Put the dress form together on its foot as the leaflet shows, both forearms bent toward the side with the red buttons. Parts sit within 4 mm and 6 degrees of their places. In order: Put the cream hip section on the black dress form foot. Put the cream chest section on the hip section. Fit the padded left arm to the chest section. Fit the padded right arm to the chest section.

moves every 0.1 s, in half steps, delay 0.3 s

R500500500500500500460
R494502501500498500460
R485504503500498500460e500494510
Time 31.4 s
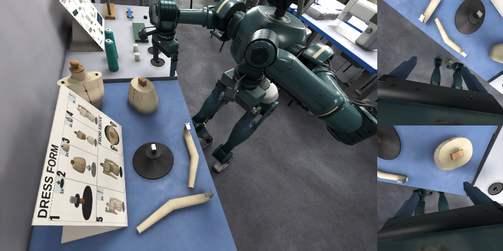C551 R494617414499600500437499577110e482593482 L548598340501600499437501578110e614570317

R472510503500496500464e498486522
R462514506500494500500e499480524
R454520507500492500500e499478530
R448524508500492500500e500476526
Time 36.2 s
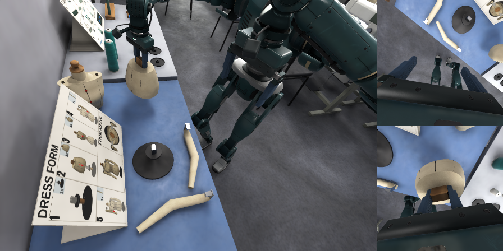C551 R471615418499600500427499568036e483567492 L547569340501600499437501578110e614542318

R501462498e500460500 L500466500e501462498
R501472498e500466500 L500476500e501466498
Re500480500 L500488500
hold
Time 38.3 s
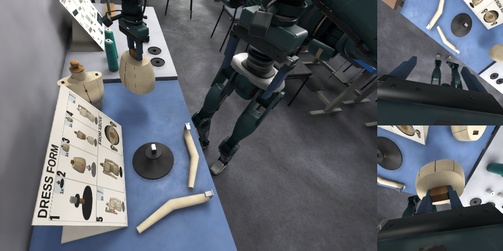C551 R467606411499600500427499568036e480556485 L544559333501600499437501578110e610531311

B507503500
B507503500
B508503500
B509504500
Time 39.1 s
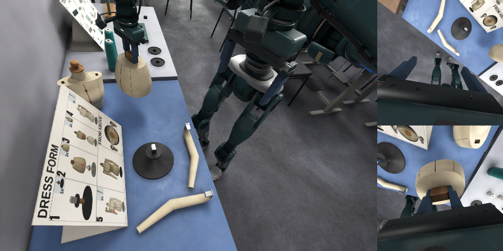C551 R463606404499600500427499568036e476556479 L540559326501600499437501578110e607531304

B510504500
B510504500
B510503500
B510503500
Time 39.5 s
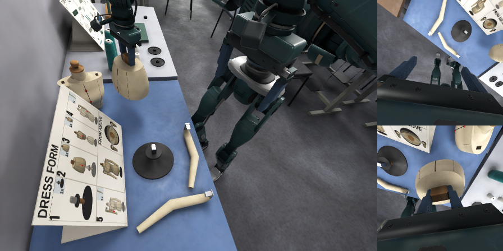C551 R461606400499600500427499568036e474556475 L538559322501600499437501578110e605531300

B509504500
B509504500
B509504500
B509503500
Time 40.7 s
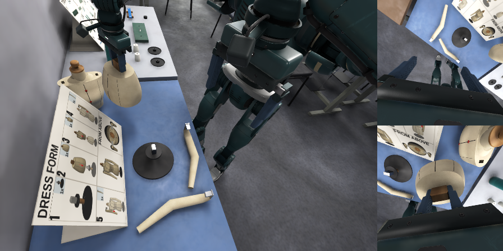C551 R455606391499600500427499568036e468556465 L532559313501600499437501578110e599531290

hold
B501500500
hold
hold
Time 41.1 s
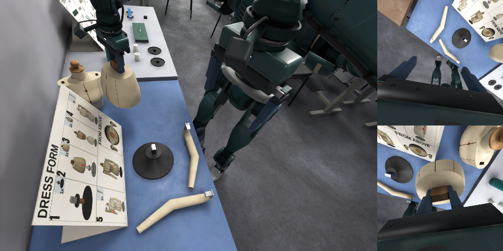C551 R455606389499600500427499568036e467556463 L532559311501600500437501578110e598531289

hold
hold
hold
hold
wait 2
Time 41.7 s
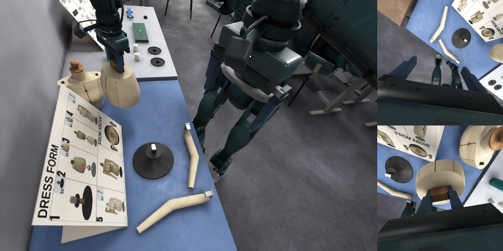C551 R455606389499600500427499568036e467556463 L531559311501600499437501578110e598531289

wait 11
R507498491500502500500
R516500480500506500500
R526500467500510500500
R530502458500512500500
R537502450500514500500
R540502445500516500500
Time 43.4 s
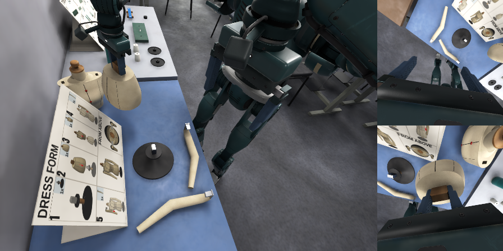C551 R458607385499600500430499571036e467556460 L531559311501600499437501578110e598531289

R544502443500516500500
R547504440498516499500
R545506439497516500500
R544506440499516502500
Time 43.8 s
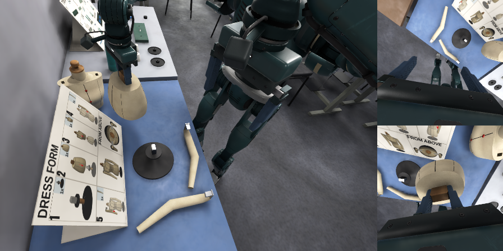C551 R466608374499600500438499579036e467558448 L531559311501600499437501578110e598531289

R544506440500516500500
R542506439500516500500
R541508441500516500500
R543508442498518499500
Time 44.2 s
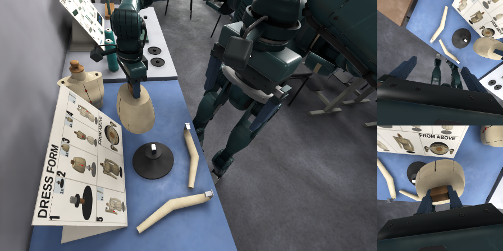C551 R476609360499600500449499586036e469560435 L531559311501600499437501578110e598531289

R544510443498518499500
R544512443500516500500
R538514448499514502500
R532516456499512502500
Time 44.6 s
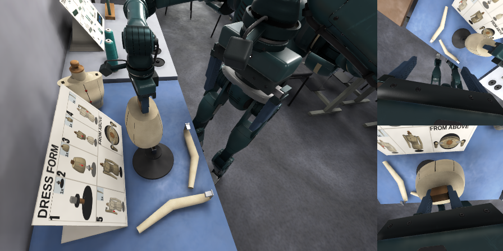C551 R485612348499600500460500592036e474561422 L531559311501600499437501578110e598531289

R523518470500508500500
R515518481500504500500
R507510491
hold
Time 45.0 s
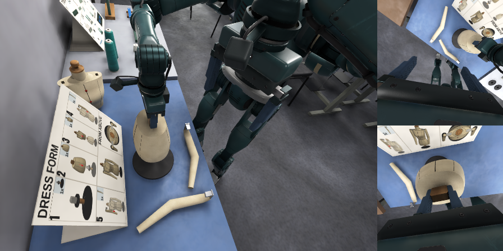C551 R492616338499600500469499595036e479563412 L532559311501600499437501578110e598531289

hold
hold
R500500500
R498504499
R500508500500502500500
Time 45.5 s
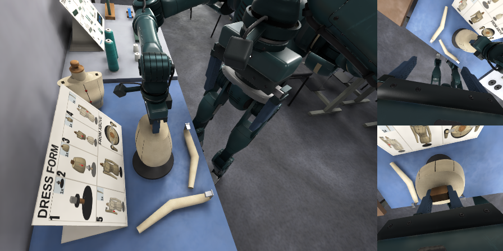C551 R492617337498600500469499595036e480564411 L531559311501600499437501578110e598531289

R500510500
R500510500
R500510500
R500510500
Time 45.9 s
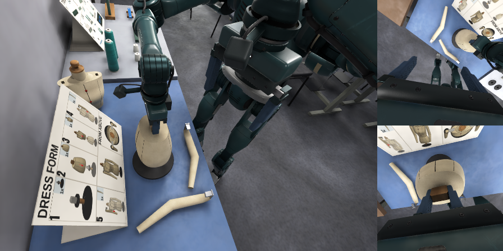C551 R492619337499600500470499595036e480564411 L532559311501600499437501578110e598531289

R500510500
R500508500
R500508500
R500510500
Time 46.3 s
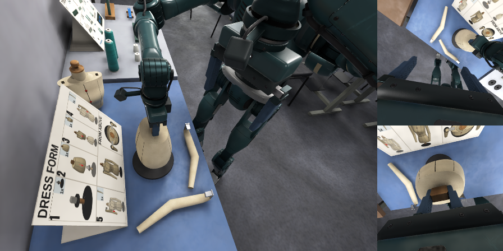C551 R492622337499600500470499595036e481566411 L532559311501600499437501578110e598531289

R500510500
R498508499
R500508500
R500510500
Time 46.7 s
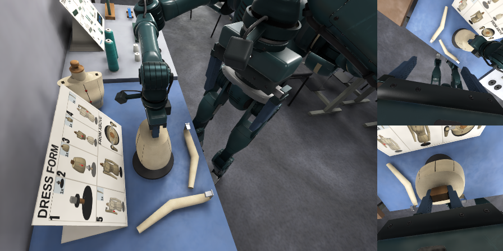C551 R492624337499600500470499595036e481567412 L532559311501600499437501578110e598531289

R500512500
R498510499
R500510500
R500498500
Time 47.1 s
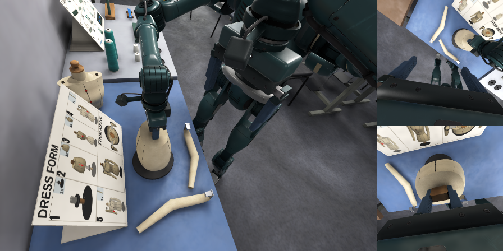C551 R492626337499600500470499595036e481568411 L532559311501600499437501578110e598531289

hold
hold
hold
hold
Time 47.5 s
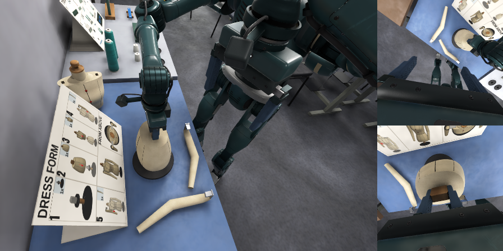C551 R492626337499600500470499595036e481568411 L531560311501600500437501578110e598531289

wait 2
R500502500
R500508500
R500514500
R500516500
R500518500
hold
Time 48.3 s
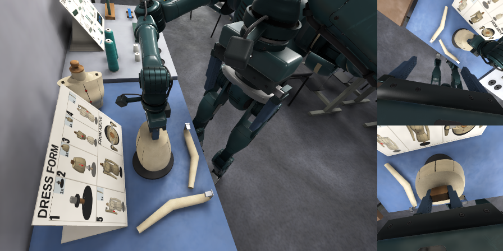C551 R492626337499600500470499595036e481568411 L532559312501600499437501578110e598531289

R500520500
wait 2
R500518500500500500526
R500514500
R500510500
R500506500
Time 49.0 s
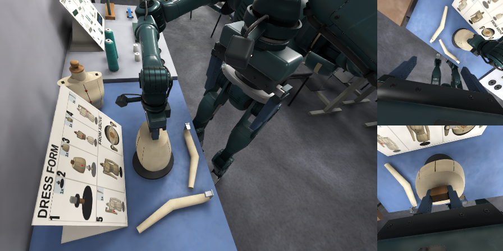C551 R492627337499600501470499595043e482568411 L532559312501600499437501578110e598531289

hold
hold
R499490502
R499472502
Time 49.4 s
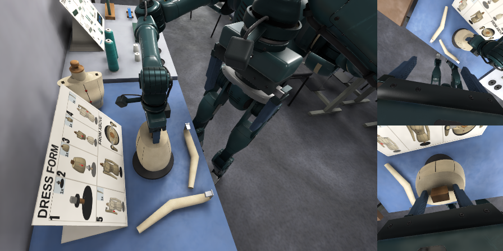C551 R492627337499600500470500595062e481568411 L532559311501600499437501578110e598531289

R496450502
R491438508
R476436522
R457444535500504500500
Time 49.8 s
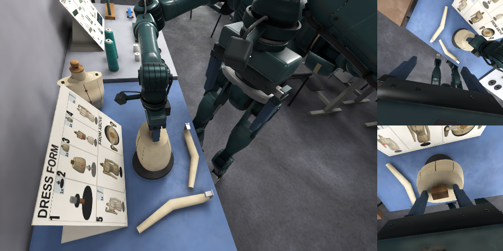C551 R492621337499600500470499595062e480565412 L532559311501600499437501578110e598531289

R444464545500508500500
R437480552500512500500
R430490557500514500500
R429492559500514500500
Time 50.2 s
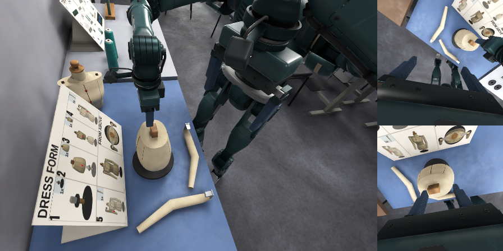C551 R482609345498600500474500597062e475559419 L532559311501600499437501578110e598531289

R430494557500514500500
R430496557501514498500
R431498555501516498500
R431498555500516500500
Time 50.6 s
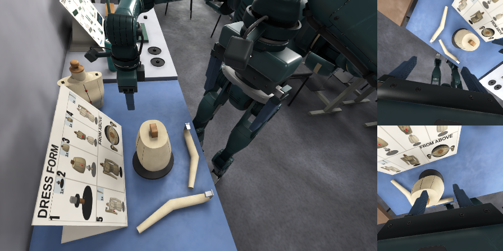C551 R467607358499600500484500599062e469558432 L532559311501600500437501578110e598531289

R430498557502516501500
R429500559502516501500
R429500559500516500500
R430500557500514500500
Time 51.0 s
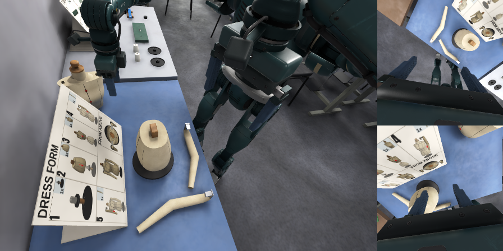C551 R452607370499600501496499600062e467557443 L532559311501600500437501578110e598531289

R430500557500514500500
R430500557500516500500
R431500555499516502500
R430502557500516503500
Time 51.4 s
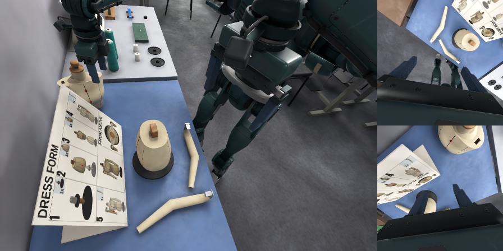C551 R438607381499600500506500600062e466556452 L532559311501600500437501578110e598531289

R430504557502514501500
R429506556500514500500
R429508556500514500500
R434514552500512500500
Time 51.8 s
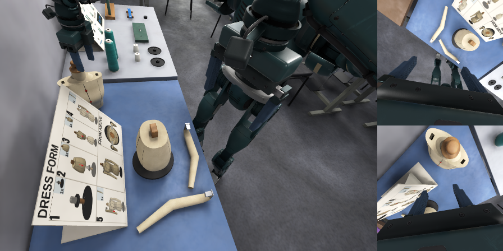C551 R421608395499600501519500598062e466555456 L532559311501600499437501578110e598531289

R452534539502508501500
R470550522
R485550509
R496538502499500502500
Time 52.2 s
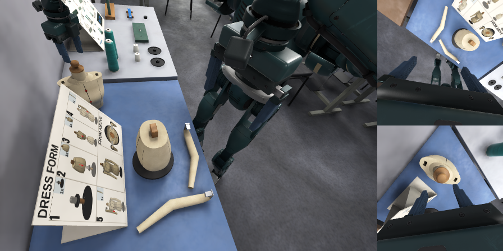C551 R410611405500600501526500597062e466555455 L532559312501600499437501578110e598531289

R500522500
hold
hold
hold
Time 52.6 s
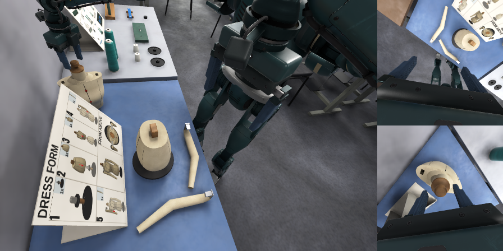C551 R408620406499600500526500596062e467558453 L532559311501600499437501578110e598531289

R500508500500500500479
R500516500
R503518500
R501514498
hold
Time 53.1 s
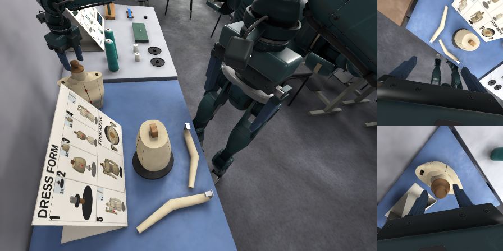C551 R408622406499600500526500596049e467559453 L532559311501600499437501578110e598531289

R500502500
hold
hold
R500500500500500500460
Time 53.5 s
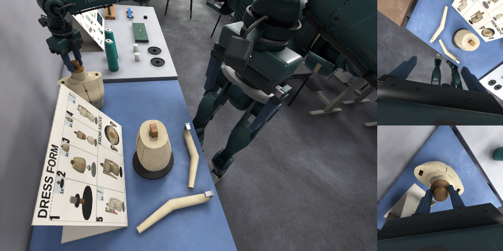C551 R408623406499600500526500596041e467560453 L532559311501600499437501578110e598531289

hold
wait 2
R500500500
hold
hold
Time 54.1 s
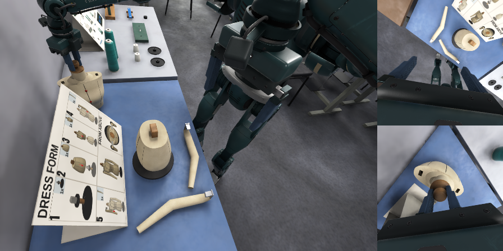C551 R408623406499600500526500596029e467560453 L532559311501600499437501578110e598531289

hold
R500486500
R502472501
R503452500
R507436501500498500500
R510426500500496500500
R514422501500494500500
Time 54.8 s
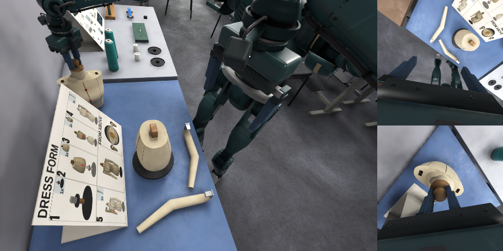C551 R408620406499600501526500596029e467558455 L531559311501600499437501578110e598531289

R518418499500492500500
R522418497499490502500
R526422495497488500500
R531424496498486499500
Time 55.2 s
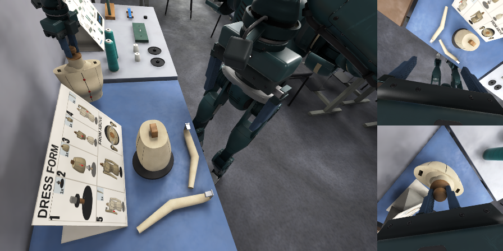C551 R411604406499600501523499597029e466552458 L531559311501600499437501578110e598531289

R535426494500484500500
R539428492500482500500
R545430492500478500500
R548434487500476500500
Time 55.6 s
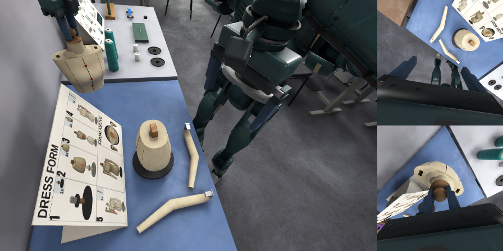C551 R417588406499600501513500599029e466546462 L531559311501600499437501578110e598531289

R553440478500476500500e503468505
R556446470498476499500e503456500
R555454465498474499500e504454495
R558462459500474500500e504456488
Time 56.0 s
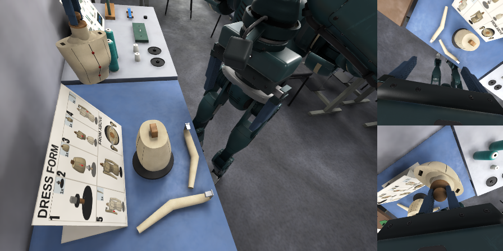C551 R428572402499600501495499600029e466540463 L531559311501600499437501578110e598531289

R557468453499474502500e503458480
R557472450500474500500e504464475
R556476447500474500500e505466468
R556482445500474500500e504476462
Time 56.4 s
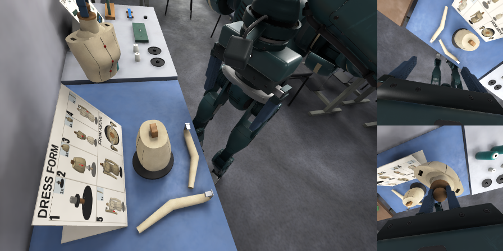C551 R441564393499600500475500597029e467531461 L531559311501600499437501578110e598531289

R557486443500474500500e504484460
R557488443500474500500
R556492442500476500500
R557494440500476500500
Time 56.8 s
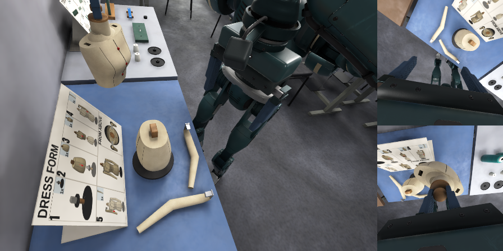C551 R453560382499600500457500590029e468526453 L531559311501600499437501578110e598531289

R555496439498476499500
R555496439498476499500
R554498441500476500500
R552498439500476500500
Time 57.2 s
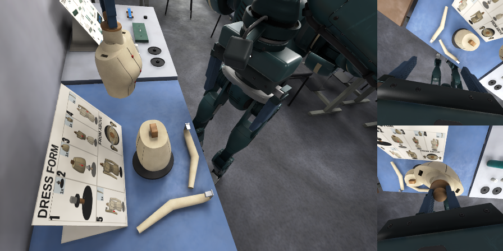C551 R464560370499600500443500582029e469524441 L531559311501600499437501578110e598531289

R552498439500478500500
R552498439500478500500
R554502441499478502500
R553504442499480502500
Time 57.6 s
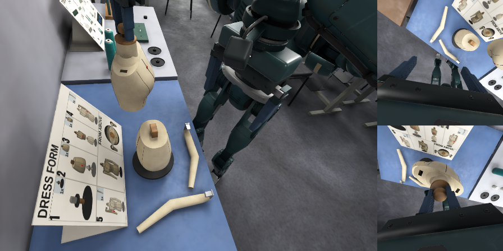C551 R475560357500600499429500570029e472523428 L531559311501600499437501578110e598531289

R546506447500482500500
R540508455500486500500
R531512466498490499500
R521510476
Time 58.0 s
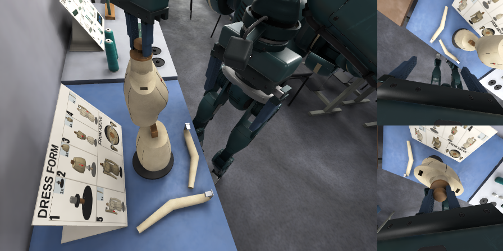C551 R488561343499600499418500557029e478523416 L532559311501600499437501578110e598531289

R509504489500498500500
R502500497
hold
hold
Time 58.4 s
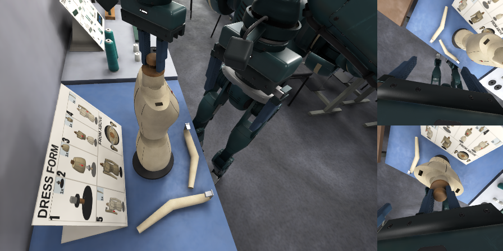C551 R492563337500600499415500553029e481524410 L531559311501600499437501578110e598531289

R500500500
R502504497
R502506497
R501508498
R500510500
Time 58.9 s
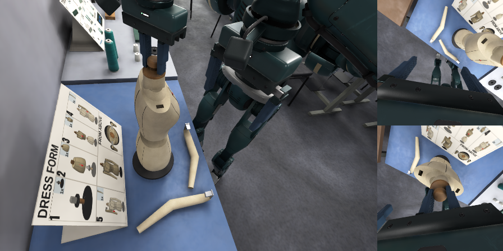C551 R493564337499600499415500553029e481525410 L531559311501600499437501578110e598531289

R500510500
R500508500
R500508500
R500508500
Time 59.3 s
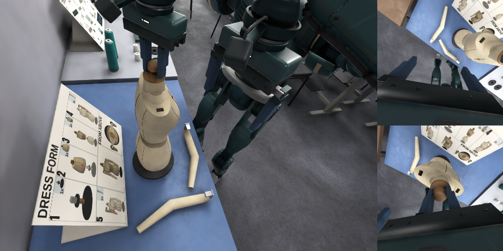C551 R492567336499600499415500553029e481526410 L531559311501600499437501578110e598531289

R502508501e499498502
R502508501e499498502
R500508500e499502502
R500510500e498504503
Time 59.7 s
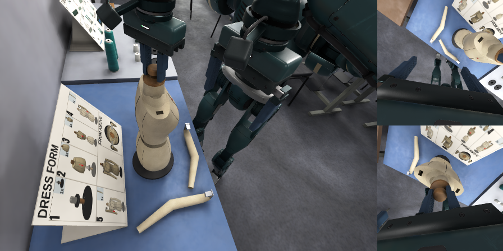C551 R493569336499600499415500553029e481527410 L531559311501600500437501578110e598531289

R500510500
R500508500
R501508498
R503508500
